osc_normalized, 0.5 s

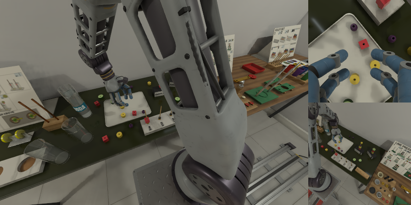R 720 167 103, -22 -27 -94, -79 61 0, 37, tips 18 -26 147, 18 27 147, -18 26 146, -18 -26 146. Base. Head -21 48. Camera 305 162 519, 62 -24 -75, -36 -93 0

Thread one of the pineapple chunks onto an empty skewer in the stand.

[0.201, 0.097, -0.267, 0.015, 0.000, 0.319, 0.42, 0.000, 0.000, 0.000, 0.000, 0.000, 0.000, 0.000, 0.000, 0.000, 0.000, 0.000, 0.000, 0.000, 0.000, 0.000, 0.000, 0.000]
